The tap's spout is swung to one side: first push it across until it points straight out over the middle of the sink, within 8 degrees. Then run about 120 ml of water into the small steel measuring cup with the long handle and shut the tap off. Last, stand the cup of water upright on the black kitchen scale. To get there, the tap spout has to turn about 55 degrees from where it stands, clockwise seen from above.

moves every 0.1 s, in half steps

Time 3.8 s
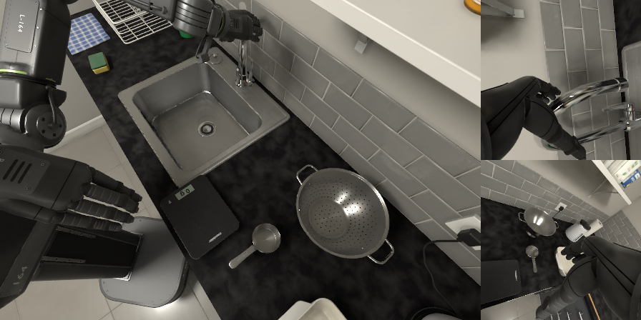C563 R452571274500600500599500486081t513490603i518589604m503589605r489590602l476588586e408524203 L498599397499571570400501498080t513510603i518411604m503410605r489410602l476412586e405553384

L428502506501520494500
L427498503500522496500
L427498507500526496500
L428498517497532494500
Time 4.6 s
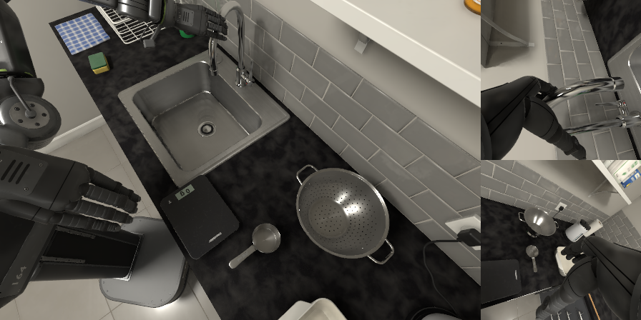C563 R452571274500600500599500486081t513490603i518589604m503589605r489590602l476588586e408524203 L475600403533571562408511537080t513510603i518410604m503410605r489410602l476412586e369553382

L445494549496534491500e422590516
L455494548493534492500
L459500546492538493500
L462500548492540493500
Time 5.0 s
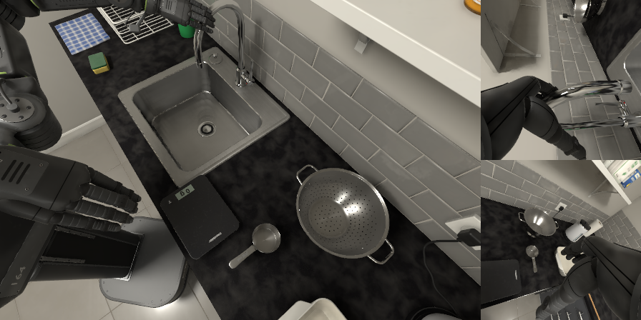C563 R452571274500600500599500486081t513490603i518589604m503589605r489590602l476588586e408523203 L468599411547571552416517552080t513510603i518411604m503410605r489410602l476412586e357572386

L469498540494534494500i499501500
L476494526496526495500
L477484503497516498500
L476472482i500499500
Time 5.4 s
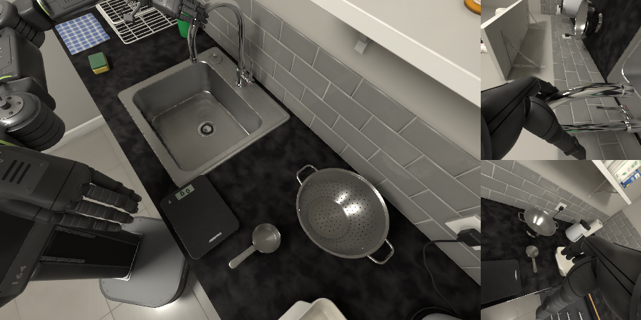C563 R452571274500600500599500486081t513490603i518589604m503589605r489590602l476588586e408523203 L464599416558571541427522565080t513510603i517412604m503410605r490409602l476412586e356587388

L467462461
L458464444
L450484433
L448506430e438496459
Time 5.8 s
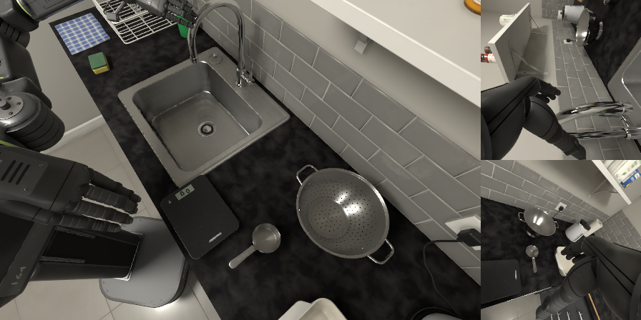C563 R452571274500600500599500486081t513490603i518589604m503589605r489590602l476588586e408523203 L457594407558571541428522566080t513510603i517411604m503410605r490410602l476412586e349585384

L454518440
L464518454
L478512474
L491506488
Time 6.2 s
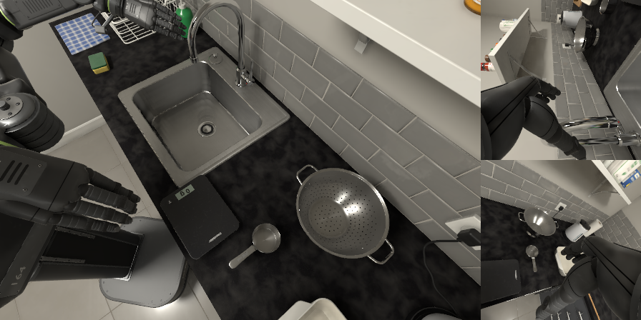C563 R452571274500600500599500486081t513490603i518589604m503589605r489590602l476588586e408524203 L451596400558571541428522566080t513510603i517411604m503410605r490410602l476412586e341585378

hold
hold
hold
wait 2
L497496496
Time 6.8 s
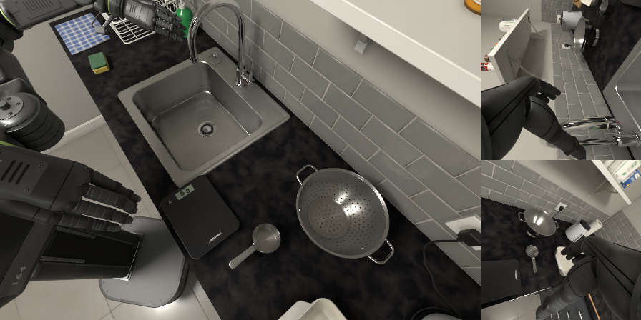C563 R452571274500600500599500486081t513490603i518589604m503589605r489590602l476588586e408524203 L451597399558571540428522566080t513510603i517411604m503410605r490410602l476412586e341585378

hold
hold
L497498496
hold
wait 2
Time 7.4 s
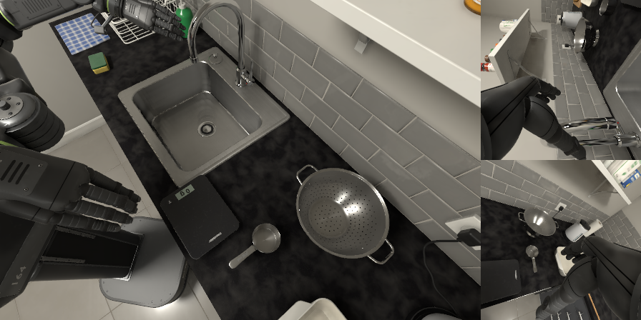C563 R452571274500600500599500486081t513490603i518589604m503589605r489590602l476588586e408524203 L451597399558571540428522566080t513510603i517411604m503410605r490410602l476412586e341585378

Le503514504
Le509534509
Re499502502 Le513556514
Le521564516
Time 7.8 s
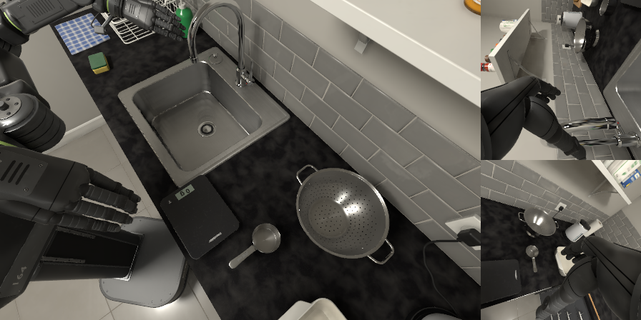C563 R452571274500600500599500486081t513490603i518589604m503589605r489590602l476588586e408524203 L451597399558571540428522566080t513510603i517411604m503410605r490410602l476412586e342590379

L506502490496500500500e522566517
L520510472489500499500e525548516
R499500497 L540522445480502498500
L563534416471506498500
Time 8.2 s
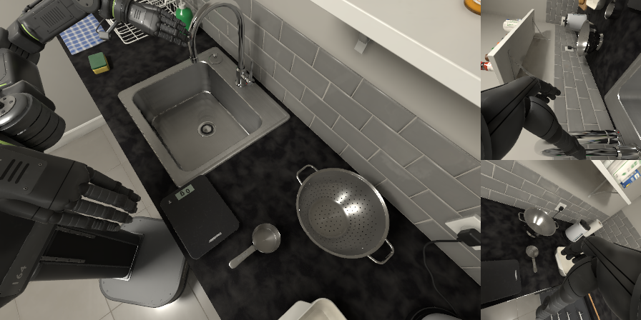C563 R452571274500600500599500486081t513490603i518589604m503589605r489590602l476588586e408524203 L455599393559573534428528564080t513510603i517411604m503410605r490410602l476412586e346599382

L579544395463508497500
L587550386456508496500
L590552381454508497500
L590554381454508497500
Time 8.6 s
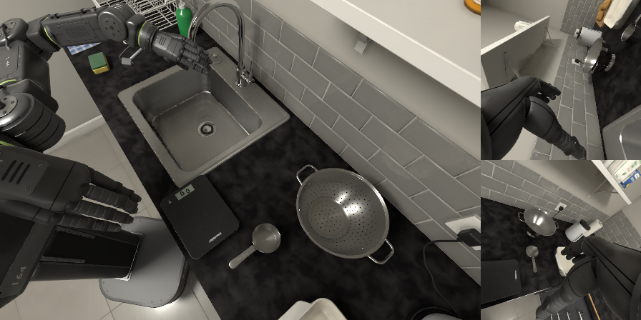C563 R452571274500600500599500486081t513490603i518589604m503589605r489590602l476588586e408524203 L469607376561578515431542559080t513510603i517411604m503410605r490410602l476412586e355596387

L591554379454508497500
L590554381454508497500
Re503500504 L589554378455508498500e623496534
L586554374460510498500
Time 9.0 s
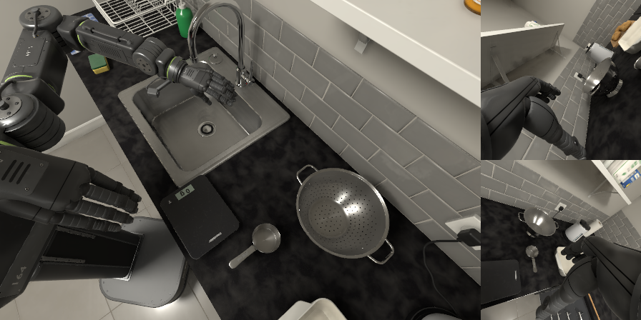C563 R452571274500600500599500486081t513490603i518589604m503589605r489590602l476588586e408524203 L485617355561578491434558548080t513510603i517411604m503410605r490410602l476412586e373592394

L582552369468514500500
L578552365480520503500
L569548364498524508500
L558544367512528511500
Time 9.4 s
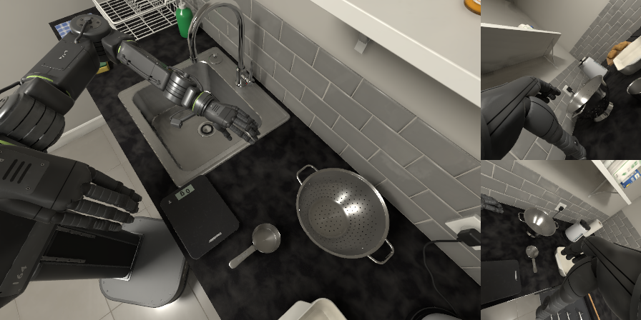C563 R452571274500600500599500486081t513490603i518589604m503589605r489590602l476588586e408524203 L501627329556578472438562548080t513510603i517411604m503410605r490410602l476412586e399598396

Re502500501 L547540375524530514500e649436467
L537536385529530514500
L527532394532530513500
L525526402534530512500e613440437
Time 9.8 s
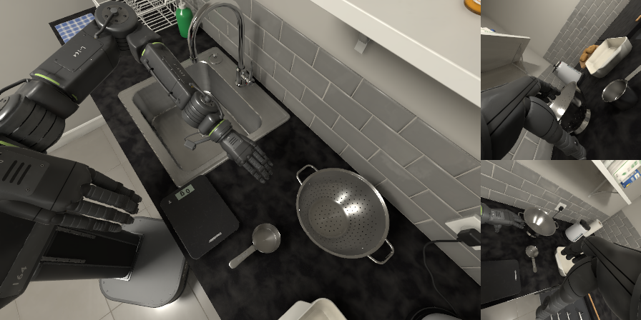C563 R452571274500600500599500486081t513490603i518589604m503589605r489590602l476588586e408524203 L507633311546586476443549566080t513510603i517411604m503410605r490410602l476412586e423588389

L522526407534530512500e607440427
L522526407534530512500e602438415
L522526407534528512500e597442405
L523526405534528512500e593458396
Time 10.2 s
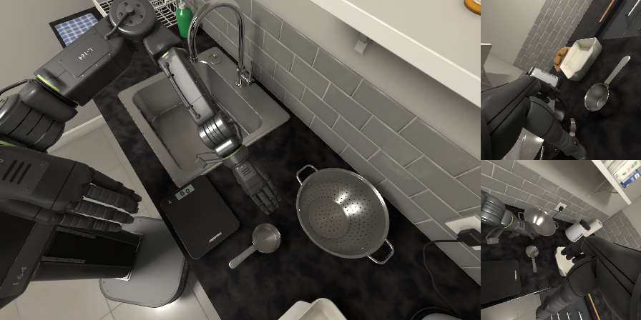C563 R452571274500600500599500486081t513490603i518589604m503589605r489590602l476588586e408524203 L511639294534593489455526585080t513510603i517411604m503410605r490410602l476412586e442577374

L522528403534528512500e587484393
L522530400534528512500e579508395
L519528408531526510500e567526405
L514524425525520509500
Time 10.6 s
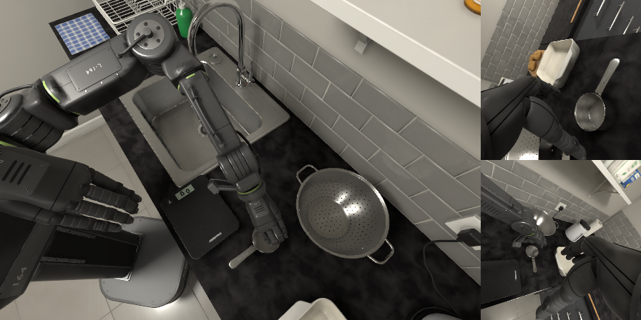C563 R452571274500600500599500486081t513490603i518589604m503589605r489590602l476588586e408524204 L516645278526596504469505595080t513510603i517411604m503410605r490410602l476412586e456576356

L508514449515514506500
L501506473
hold
hold
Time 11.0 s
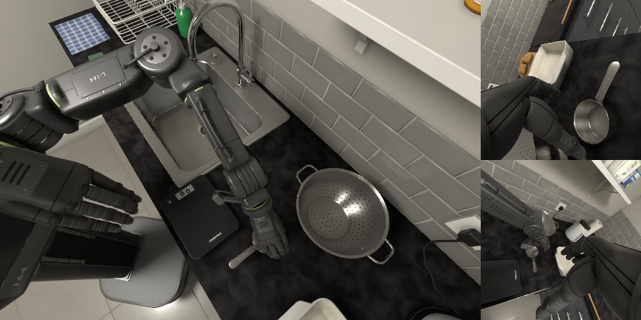C563 R452571274500600500599500486081t513490603i518589604m503589605r489590602l476588586e408524204 L516646273525597507473500596080t513510603i517411604m503410605r490410602l476412586e460578349

hold
hold
hold
Li500499500
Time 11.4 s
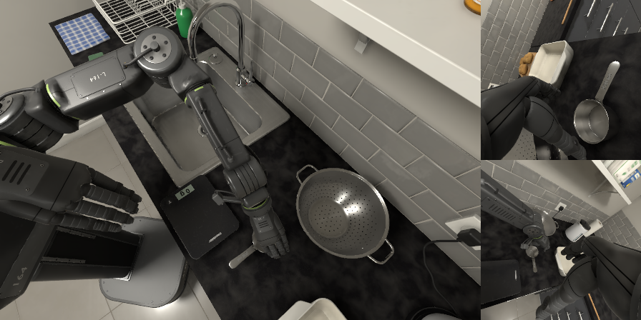C563 R452571274500600500599500486081t513490603i518589604m503589605r489590602l476588586e408524204 L516647273525597507473500596080t513510603i517411604m503410605r490410602l476412586e460578349

L498498499t500503499i500496498m500498499
Lt500509495i500489494m500493496r500496498l500499499
Lt498515491i500484491m500485491r500490494l499494496
Lt500517487i500481486m500484489r500483489l498487489
Lt500512490m500489492l498485486
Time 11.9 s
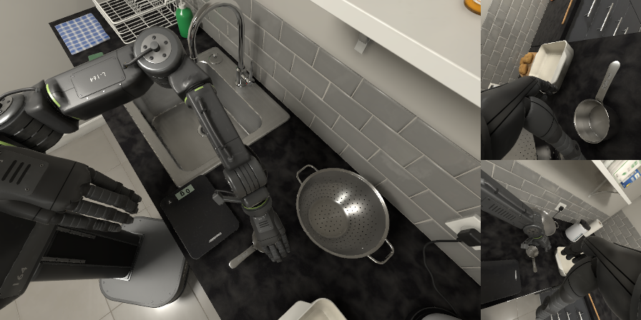C563 R452571274500600500599500486081t513490603i518589604m503589605r489590602l476588586e408524204 L517646273525597507473500596080t512522597i517402600m503401600r489404599l476410584e460578349

Lm500492493l499489490
Lr500494495
Li500498499l499497496
L497502498t500498502i500502502m500503503r500504503l501503503
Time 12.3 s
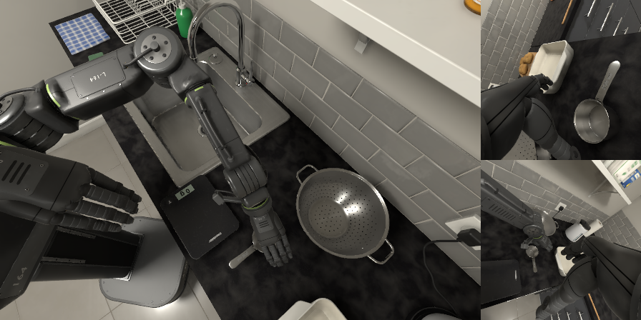C563 R452571274500600500599500486081t513490603i518589604m503589605r489590602l476588586e408524204 L517646273525597507473500596080t512531589i517390590m503390591r489390589l475397572e460578349

L498518499t500492507i500508507m500509508r500512509l502508508
L498538499t500489509i500512509m500511509r500513509
L500558500t500490508i500511508m500508506r500506504l501503503
L501568503t500493504i500506504m500506503r500503502l500503502
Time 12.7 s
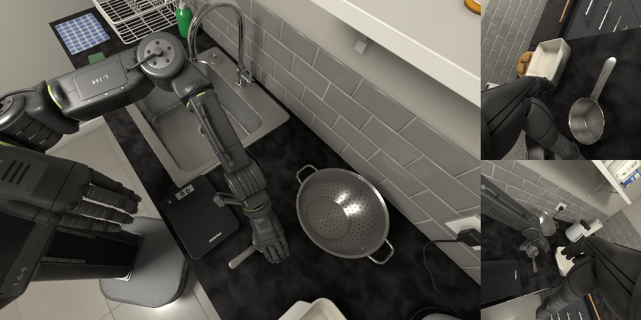C563 R452571274500600500599500486081t513490603i518589604m503589605r489590602l476588586e408524204 L517651273525597507473500596080t512523596i517399597m503399599r489401597l477404579e461581349

L499570502t500499501i500502501m500502501e511534485
L497564501t500494502i500507503m500506502e509528484
L498554499t500503498i500501501m500501501
L498546499t500499500i500499500
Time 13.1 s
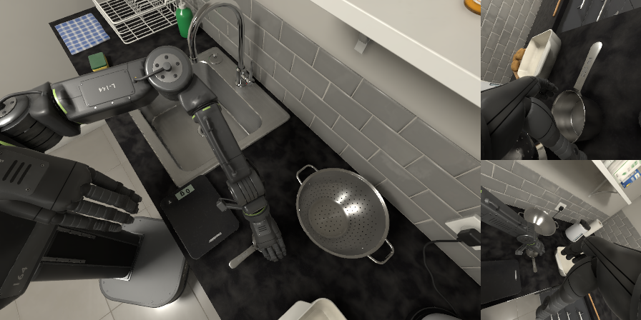C563 R452571274500600500599500486081t513490603i518589604m503589605r489590602l476588586e408524204 L517663274524597507473500596080t512517600i517406601m503404601r490403598l477406581e462587346

L498528499t500491503i500504502m500502501
Lt501500500i500499500m500499500
Lt500501500l500500501
Lt500505498
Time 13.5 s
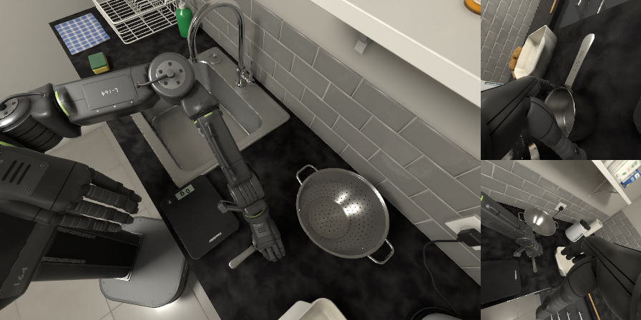C563 R452571274500600500599500486081t513490603i518589604m503589605r489590602l476588586e408524204 L517668274525597507473500596080t513514601i517406602m503404602r490403598l476406581e463589345

hold
L497498498t500498501i500506503m500504502r500504502l500502502
Lt500495503i500509504m500506503r500506503l500507505
Lr500506503l500508506
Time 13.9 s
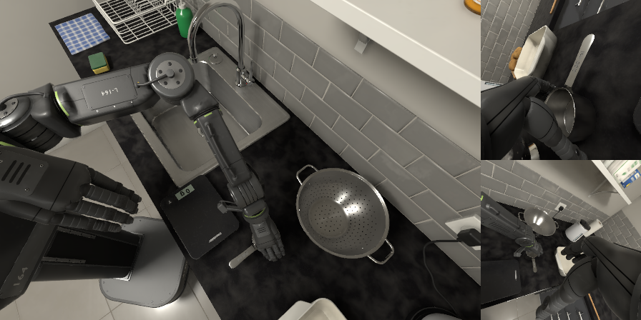C563 R452571274500600500599500486081t513490603i518589604m503589605r489590602l476588586e408524204 L517668274525597507473500596080t512516601i517408603m503406603r490406600l476408583e463589345

Lt500495503i500502501m500505502r500505502
Lt500498501m500505501r500505501
Lm500505501
Lm500505500r500506500
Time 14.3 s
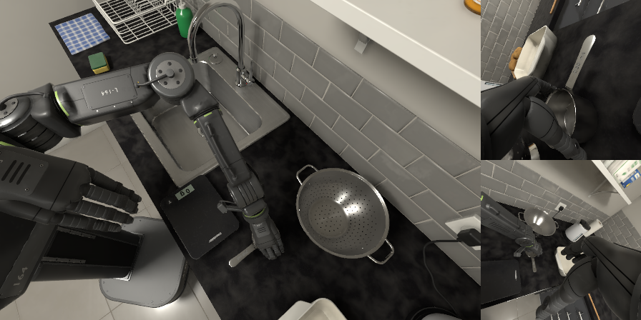C563 R452571274500600500599500486081t513490603i518589604m503589605r489590602l476588586e408524204 L517668274525597507473500596080t512514602i517409603m503412605r490412602l477414587e463589345

Lm500505500r500506500
Lm500505500r500506500
Lm500505500r500506500
Lm500505500r500506500l500497498
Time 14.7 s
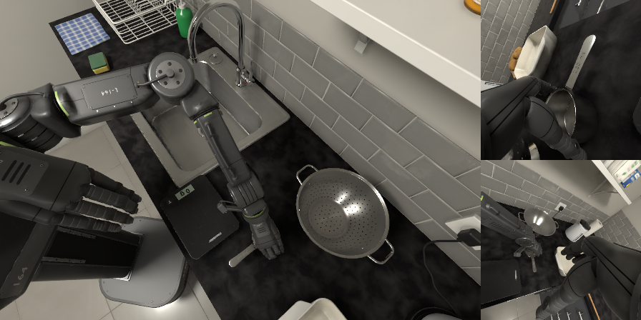C563 R452571274500600500599500486081t513490603i518589604m503589605r489590602l476588586e408524204 L517668274525597507473500596080t512514602i517409603m503418605r490419602l477414587e463589345

Lm500505500r500506500
Lt500489503i500505502m500501500r500499500l500497498
Lt500481505i500510503m500503500l500498499
L496500500t500474505i500513504m500505500
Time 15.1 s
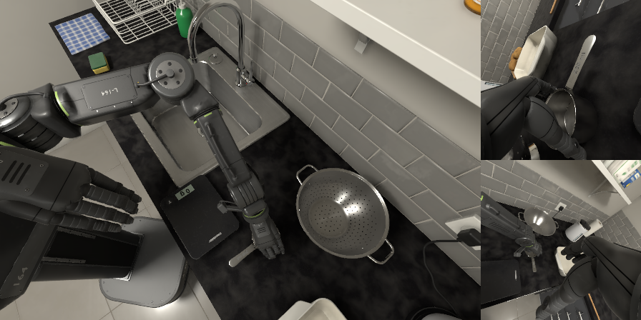C563 R452571274500600500599500486081t513490603i518589604m503589605r489590602l476588586e408524204 L517668274525597507473500596080t512510603i517411604m503419605r490421602l476411585e463589345

Lt501478504m500507500
Lm500508500l500502501
Lt502481503i499513503m500509500
Lr500501500
Lt501482503l500499499
hold
L497488501
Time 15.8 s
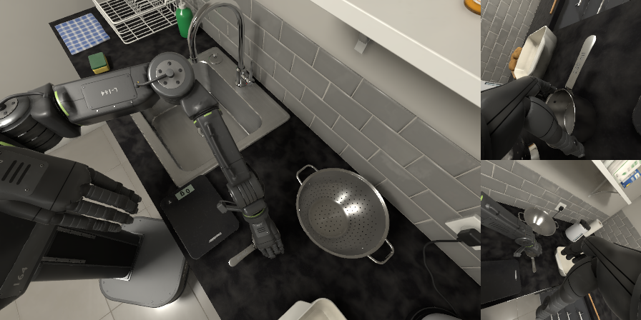C563 R452571274500600500599500486081t513490603i518589604m503589605r489590602l476588586e408524204 L517668274525597507473500596078t512507604i517414605m503419605r490421602l477412585e463589346

L495466504
L486442517500498500500
L472428537500494500500
L453436568500486500500e457470581
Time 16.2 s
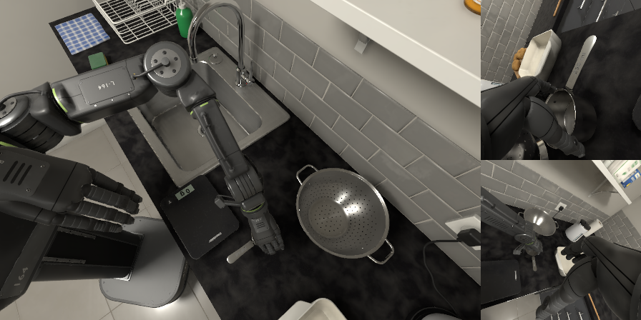C563 R453571274500600500599500486081t513490603i518589604m503589605r489590602l476588586e408524204 L515660277525597507472500596078t512507604i517414605m503419605r490421602l477411585e460584350

L434460598500478500500
L421482621500472500500
L416494630500468500500e404524623
L413498630502468501500e391534618
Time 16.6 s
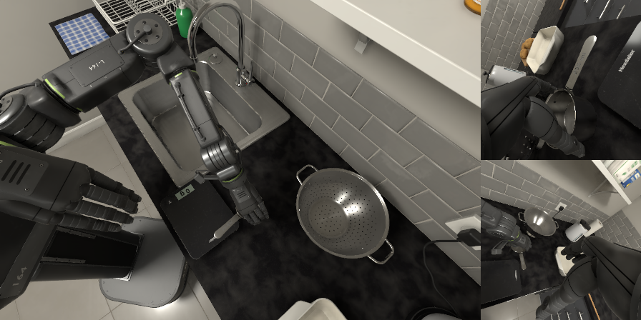C563 R452571274500600500599500486081t513490603i518589604m503589605r489590602l476588586e408524204 L503655296524596511458501591078t513507604i517414605m503419605r490421602l477411585e447583370

L413498630502468501500
L413496630501468503500t499483503i500508502m501510500r500499500l500499500
L413496630501468503500
L413498630501468503500
